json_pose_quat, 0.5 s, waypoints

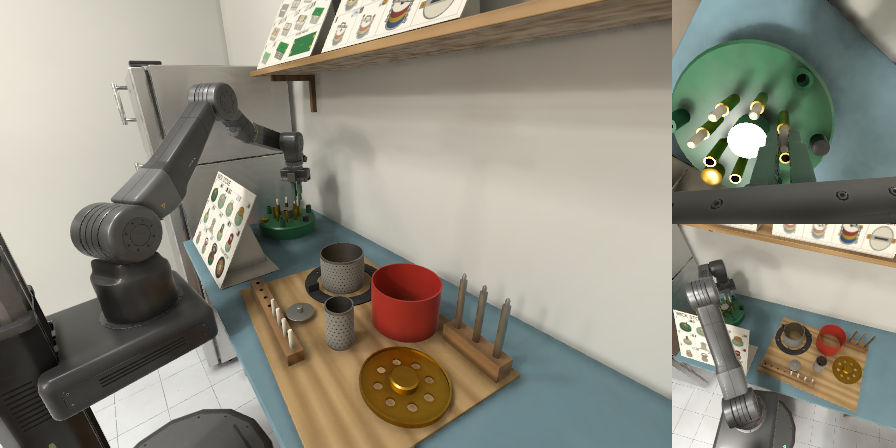R 707 257 140, 0 0 -100, 52 -85 0, 9. Base. Camera -14 -732 520, 63 67 -39, 72 -70 -4
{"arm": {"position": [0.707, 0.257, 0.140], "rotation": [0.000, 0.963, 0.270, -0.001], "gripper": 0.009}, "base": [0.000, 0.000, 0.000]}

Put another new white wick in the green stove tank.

{"arm": {"position": [0.706, 0.257, 0.122], "rotation": [0.000, 0.963, 0.270, 0.000], "gripper": 0.006}}
